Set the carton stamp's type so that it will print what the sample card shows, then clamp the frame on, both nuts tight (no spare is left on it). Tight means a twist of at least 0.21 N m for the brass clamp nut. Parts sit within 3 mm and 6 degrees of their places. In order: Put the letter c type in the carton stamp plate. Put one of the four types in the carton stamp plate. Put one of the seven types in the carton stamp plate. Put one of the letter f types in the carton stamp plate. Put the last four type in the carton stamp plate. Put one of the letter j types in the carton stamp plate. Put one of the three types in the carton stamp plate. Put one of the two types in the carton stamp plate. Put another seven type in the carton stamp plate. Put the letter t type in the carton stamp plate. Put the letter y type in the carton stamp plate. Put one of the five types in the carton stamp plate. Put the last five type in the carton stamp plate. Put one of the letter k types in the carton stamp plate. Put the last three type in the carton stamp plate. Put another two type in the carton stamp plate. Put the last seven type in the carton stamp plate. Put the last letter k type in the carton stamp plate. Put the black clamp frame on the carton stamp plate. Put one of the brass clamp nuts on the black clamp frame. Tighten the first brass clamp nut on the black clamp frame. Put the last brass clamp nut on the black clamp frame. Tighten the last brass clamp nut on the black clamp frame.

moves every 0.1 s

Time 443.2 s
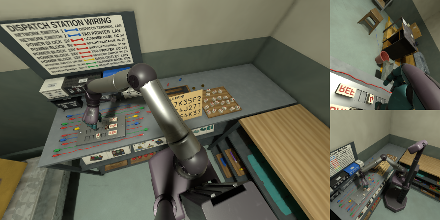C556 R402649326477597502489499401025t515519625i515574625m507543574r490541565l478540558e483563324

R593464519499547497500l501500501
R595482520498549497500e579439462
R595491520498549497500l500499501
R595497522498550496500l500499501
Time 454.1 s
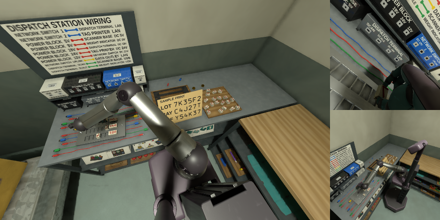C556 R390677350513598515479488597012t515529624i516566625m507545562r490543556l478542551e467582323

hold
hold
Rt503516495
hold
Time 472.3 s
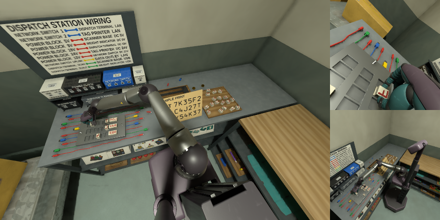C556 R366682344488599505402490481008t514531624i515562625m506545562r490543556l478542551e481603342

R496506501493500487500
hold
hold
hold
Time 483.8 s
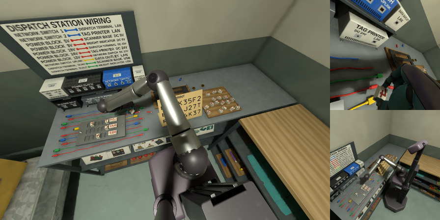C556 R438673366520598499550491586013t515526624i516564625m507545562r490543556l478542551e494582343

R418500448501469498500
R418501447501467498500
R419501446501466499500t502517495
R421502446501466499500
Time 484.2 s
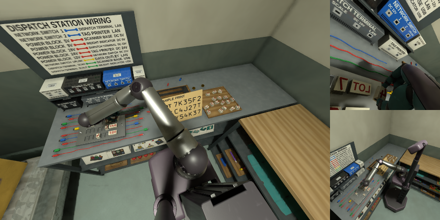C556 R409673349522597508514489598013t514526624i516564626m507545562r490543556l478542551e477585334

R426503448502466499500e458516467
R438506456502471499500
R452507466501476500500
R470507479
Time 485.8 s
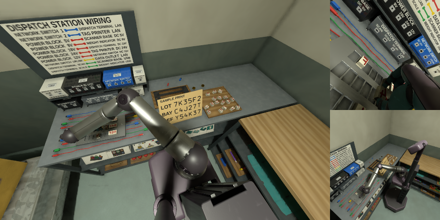C556 R387676335518597516479488597013t515527624i516564626m507545562r490543556l478542551e463591324

hold
hold
hold
R501502500501501500500
R501506501501501501500
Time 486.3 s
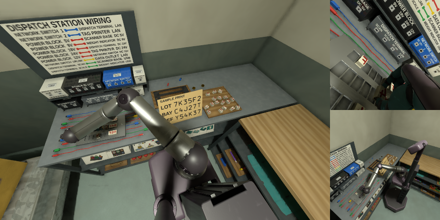C556 R387676335518597516479488597013t516527624i516564626m507545562r490543556l478542551e463591324

R501509501
R502510501
R502508500
R501507499
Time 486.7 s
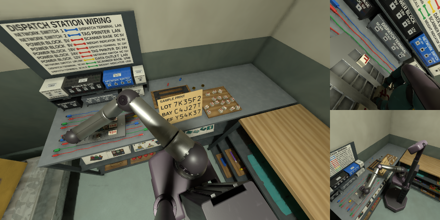C556 R387680335518597517480487597013t516527624i516564626m507545562r490543556l478542551e463593324

R499504496
R498502494
R499502495497500503500
R501502498493500506500
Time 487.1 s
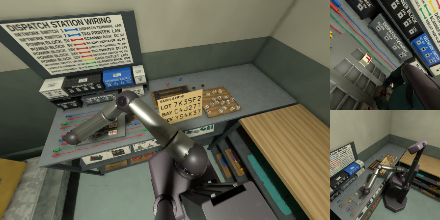C556 R387681335517597517480487597013t516527624i516565626m507545562r490543556l478542551e462594323

R503505502488500509500
R505506504486500511500
R505505503488500509500t502515496
hold
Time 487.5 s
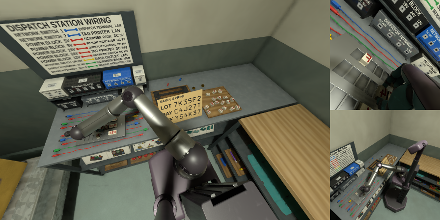C556 R387683335508600505481497598012t515528624i515565626m507545562r490543556l478542551e468593329

hold
hold
R501500499499500501500
hold
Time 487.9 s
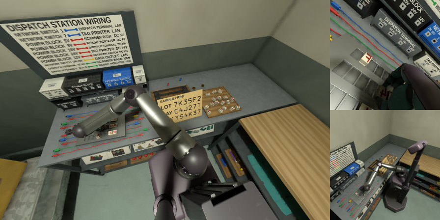C556 R387683335505600502481499598013t515528624i515565626m507545562r490543556l478542551e469593331

hold
R501499499t502511497i502486496
Rt501504499i501495499
R501498499t500499500i500501500
R501496499t500497500i500503500
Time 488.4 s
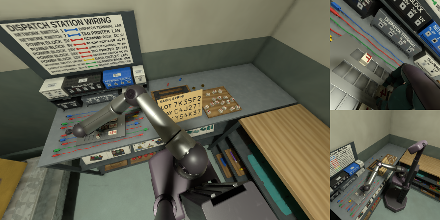C556 R387683335505600501481500598015t515526624i515567626m507545562r490543556l478542551e470593331

R501485499t500495500i500505500
R502472499t500491500i500509499m500499505r500499502l500498504
R504454499t500495500i500507499m500498507r500498506l500499503
R508443500500502500500i500503500m500499508r500499504l501498506
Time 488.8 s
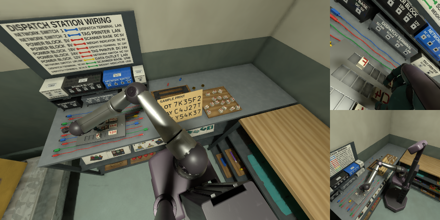C556 R388674335505600501481500598025t515519624i515575625m507544568r490541560l478541554e471589331

R521444500500506500500m499500506l501500503e520468503
R537455498500511500500m499500504r500500502l500500503e525470507
R558471497500517500500m500500503l500500502
R574485497500522500500r500500502
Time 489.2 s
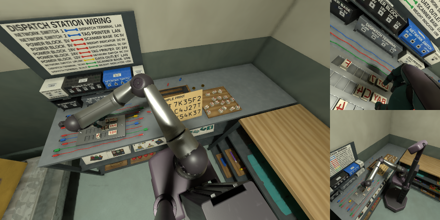C556 R399661335504600501492500600025t515519624i515575626m506543574r490541563l478540558e478579333

R586493498500526500500m500500501r500500502
R592497500500528500500r500500502l500500501
R596498502500529500500
R597498504500529500500r500499501e552477511
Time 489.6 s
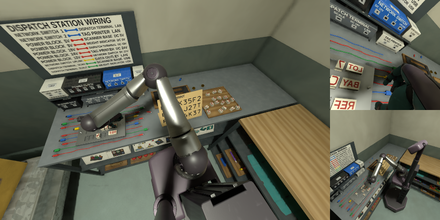C556 R425660334503600500521500598025t515519624i515575626m506543574r490541565l478540559e492571336

R597499505500529500500r500499501l501499501e555479510
R596500506500529500500r500499501e556481507
R597502506500529499500e559481504
R598502506500529500500e562480499
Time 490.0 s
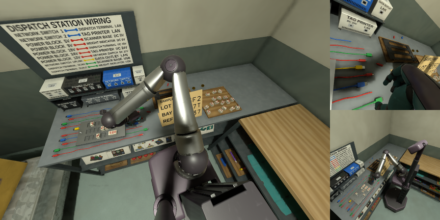C556 R450660336503600499545500589025t515519624i515575626m506543574r490540566l479539560e509564339

R598501508500529500500e565479494
R598500509500529500500e569479489
R598499511500530500500e571479483
R598499512500530500500e572480476
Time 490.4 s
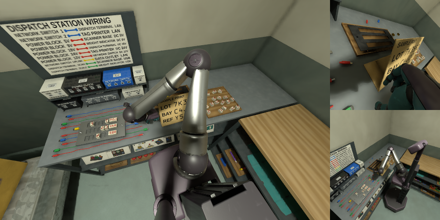C556 R483661339501600498573500569025t515519624i515575626m506543574r490540566l479539560e530557336

R597499515500529500500e572481470
R596499516500529499500e569482464
R596499518500529499500e565484459
R595499518500529500500e559486456
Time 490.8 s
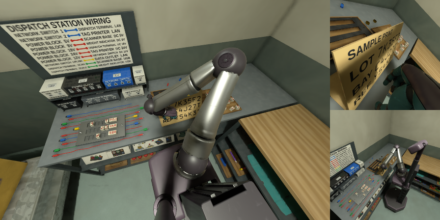C556 R512660344501600498590500543025t515519624i515575626m506543574r490540566l479539560e551552326

R595499518501528500500e553488454
R595499518501528500500e547491455
R593498519501528499500e540495459
R592498521501529499500e535500465
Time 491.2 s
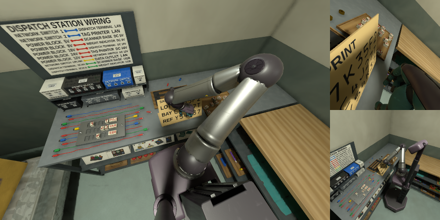C556 R537660349500600498598501519025t515519624i515575626m506543574r490540566l479539560e567549312

R592498525501529499500e531505473
R592499527501529500500e529509480
R591499528501528500500e527513488
R590499529501528500500e526517494
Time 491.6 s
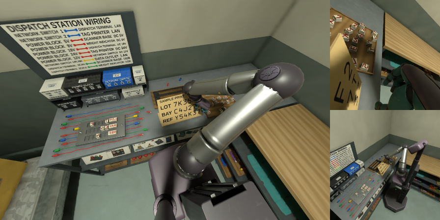C556 R568660358499600499599501485025t515519624i515575626m506543574r490540566l479539560e576551304

R589499529501528499500e524521501
R589499530501529499500e524526507
R588500530501529499500e523530512
R588501530501528499500e522535518
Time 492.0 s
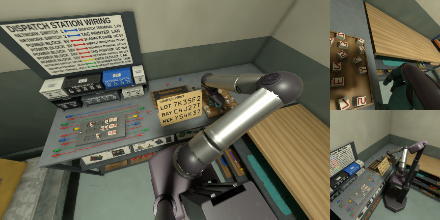C556 R595660367499600500590501456025t515519624i515575626m506543574r490540566l479539560e583558305

R587504531501528499500e520541524
R583509532501526499500e517548530
R570526528501522499500
R553543521500517499500
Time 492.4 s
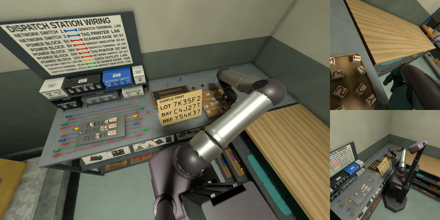C556 R617662376499600500576501435025t515519624i515575626m506543574r490540566l479539560e589571313

R532550513500511499500
R516546508
R506531503
R501517501501501499500
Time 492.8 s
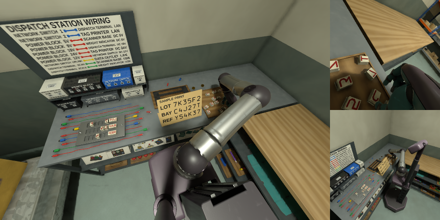C556 R626677379499600500570500428025t515519624i515575626m506543574r490540566l479539560e591584320

hold
hold
hold
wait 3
R498499499
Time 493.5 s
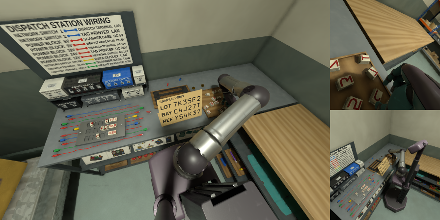C556 R626678379500600500569500428025t515519624i515575626m506543574r490540566l479539560e592585320

hold
R498499499
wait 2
R498506499
R498513500
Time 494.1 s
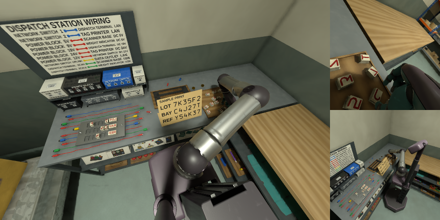C556 R626678379500600500569500428025t515519624i515575626m506543574r490540566l479539560e591585320

R498518500
R499517500
R499511499
R499506499
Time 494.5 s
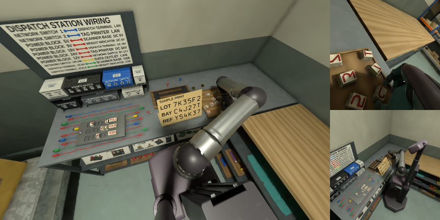C556 R625683380500600500569500428025t515519624i515575626m506543574r490540566l479539560e592589322

hold
hold
hold
Rt500504501i500494500
R499500499
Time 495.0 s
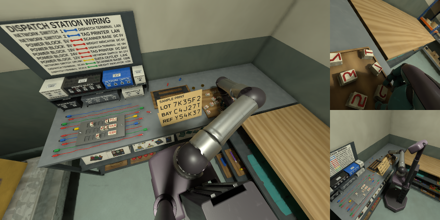C556 R625684380500600500569500428024t515520624i515573626m506543574r490540566l479539560e592589322

Rt500504500i500494499
Rt500505500i500494500
Rt500505500i500495500
Rt500504500i500495500
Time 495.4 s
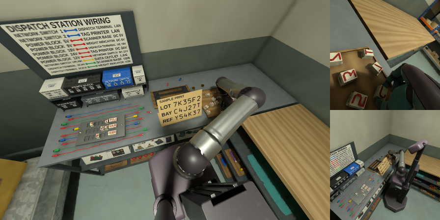C556 R625685380500600500569500428015t515525625i516566626m506543574r490540566l479539560e592589322

Ri500496499
R500497499t501509498i501490497m500500498r500500499l500500498
R499484499t501515496i502484495m500500497r500500497
R498468499t501518495i502483495m500500497l501500497
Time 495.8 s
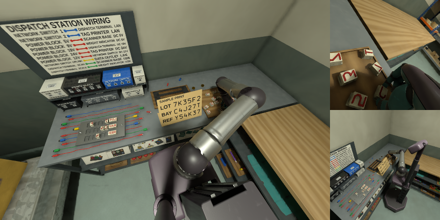C556 R625684380500600500569500428013t515526625i515565625m506543572r490540564l479539558e592589322

R495449497500499500500t501518495i502482495m500500497r500500497
R489439494500497500500m500500497r500500497l501501497
R475442487499492500500i503482494m500500497r500500497
R458453480499487500500m500500497r500500497l500500498
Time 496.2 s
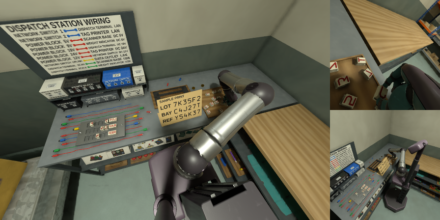C556 R623670379500600500570500429012t515527625i515564626m506544569r490540561l479540555e590578317

R438470473498481500500m500500497r500500497l500500498
R424483467498476500500e485453472
R414492463497473500500i503483494m500500497r500501498l500501498e482458476
R409497462498471500500e480463481
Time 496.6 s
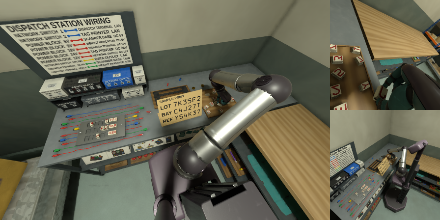C556 R602661371501600499585499447012t515527625i515564626m506544565r491540558l479540553e585563309

R406499462497470499500e476468488
R405501464497470499500m500501498r499501499l500501499e474473496
R404502464497470499500e472478504
R403502465498470499500e471483511
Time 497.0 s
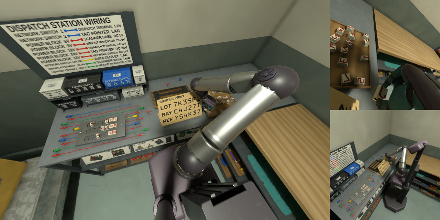C556 R574661360503600496597496477013t515527625i515564625m506545563r490541557l478541551e578554307

R402501465498470500500r500502499e468487518
R402500466498470499500e465492525
R403499468498470499500e461497532
R403499469498470499500e455503538
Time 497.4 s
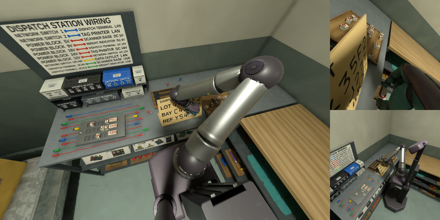C556 R544661351506600496600495508013t515527625i515564625m506545562r490543556l478541551e567551314

R402499472498470499500e448507543
R400498475498470499500e440512546
R399499477498470498500e431516546
R398500477498470498500e423520543
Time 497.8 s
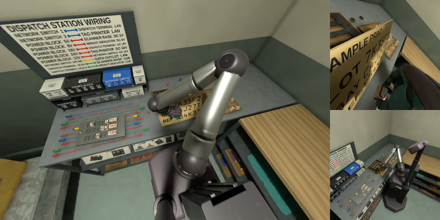C556 R514661344509600496592493539013t515527625i515564625m506545562r490543556l478541551e551553328

R398500478499470498500e419522536
R398499481499470498500e417522528
R399499483499470498500e418523520
R400499484499470498500e419523511
